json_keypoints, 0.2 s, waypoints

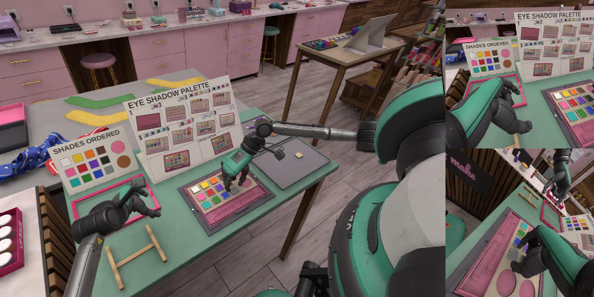R 397 -206 40, 0 0 -100, 41 91 0, 19, tips 15 24 125, 15 71 126, 7 44 70, -10 41 62, -22 40 56. L 539 31 107, -20 -53 -82, -94 35 0, 45, tips 15 -6 124, 15 -87 126, 6 -44 74, -10 -40 66, -22 -39 59. Base. Camera 171 262 658, 39 -65 -66, -85 -53 3
{"right": {"points": [397.5, -206.4, 159.9, 389.5, -224.1, 39.9, 405.4, -188.7, 39.9], "thumb": [15.0, 23.7, 124.5], "index": [15.1, 71.2, 125.7], "middle": [6.8, 43.7, 69.7], "ring": [-9.9, 40.7, 62.4], "little": [-21.7, 40.0, 56.0]}, "left": {"points": [563.7, 95.0, 205.8, 509.0, 42.3, 107.4, 569.4, 19.4, 107.3], "thumb": [15.0, -5.9, 124.3], "index": [15.1, -87.4, 125.6], "middle": [6.2, -43.6, 74.2], "ring": [-9.8, -40.1, 65.9], "little": [-21.6, -39.1, 59.4]}, "base": [0.0, 0.0, 0.000]}

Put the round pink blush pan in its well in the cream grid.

{"right": {"points": [397.4, -216.4, 165.6, 388.5, -234.1, 45.6, 406.2, -198.8, 45.6], "thumb": [14.7, 23.4, 124.5], "index": [14.9, 70.8, 125.9], "middle": [5.8, 43.7, 72.7], "ring": [-9.9, 40.7, 64.4], "little": [-21.7, 40.0, 58.0]}, "left": {"points": [563.5, 94.9, 205.8, 508.9, 42.2, 107.5, 569.2, 19.4, 107.4], "thumb": [14.9, -5.9, 124.3], "index": [15.1, -87.8, 125.8], "middle": [6.2, -43.5, 74.4], "ring": [-9.8, -40.1, 66.0], "little": [-21.4, -38.8, 58.9]}}
